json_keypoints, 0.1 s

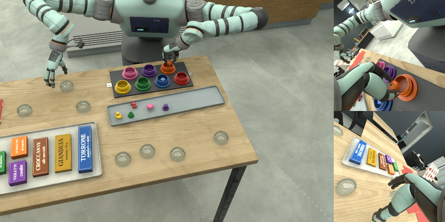R 595 -340 931, 0 0 -100, 90 -43 0, 71, tips 13 -3 105, 18 81 106, 4 81 105. L 395 101 870, 1 0 -100, 6 100 0, 11, tips 12 -22 104, 13 -55 105, 6 -37 57. Base. Camera 1514 69 1822, -65 2 -76, -1 100 3
{"right": {"points": [594.7, -340.8, 1051.4, 553.4, -320.9, 931.5, 636.0, -359.7, 931.4], "thumb": [13.0, -2.8, 104.7], "index": [18.0, 81.3, 105.8], "middle": [3.5, 80.9, 105.2]}, "left": {"points": [394.2, 100.2, 989.6, 396.0, 116.3, 869.7, 394.1, 85.2, 869.6], "thumb": [12.3, -22.0, 104.3], "index": [13.4, -55.1, 105.3], "middle": [5.6, -36.7, 56.6]}, "base": [0.0, 0.0, 0.000]}

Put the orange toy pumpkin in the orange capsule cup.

{"right": {"points": [594.6, -340.6, 1051.3, 553.4, -320.8, 931.3, 636.0, -359.6, 931.2], "index": [18.0, 81.5, 105.7], "middle": [3.6, 81.1, 105.2]}, "left": {"points": [385.7, 94.3, 982.3, 386.3, 104.4, 862.3, 384.6, 84.5, 862.3], "thumb": [14.3, -27.0, 103.3], "index": [13.9, -50.6, 104.3], "middle": [5.6, -36.7, 57.3]}}
